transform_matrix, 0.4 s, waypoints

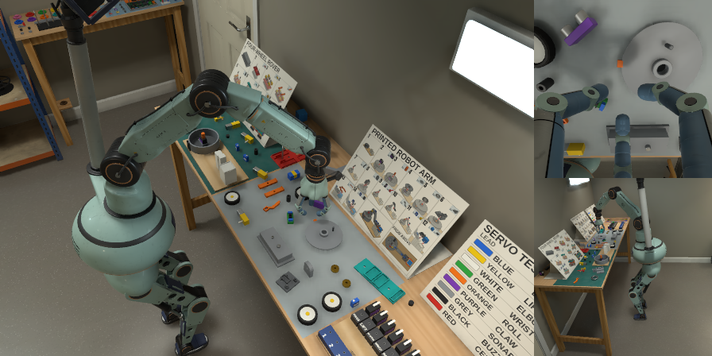R 469 -307 935, 0 2 -100, -53 -85 -1, 38, tips 0 -27 146, 24 14 146, -24 13 146. Base. Camera -110 -1071 2008, 34 63 -70, 88 -48 -1
matrix: 0.845 -0.535 -0.004 0.469 -0.534 -0.845 0.016 -0.307 -0.012 -0.011 -1.000 0.935; gripper: 0.038; thumb: 0.000 -0.027 0.146; index: 0.024 0.014 0.146; middle: -0.024 0.013 0.146
base: 0.000 0.000 0.000

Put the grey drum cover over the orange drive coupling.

matrix: 0.800 -0.599 0.001 0.486 -0.599 -0.800 0.002 -0.365 0.000 -0.002 -1.000 0.914; gripper: 0.039; middle: -0.024 0.014 0.146
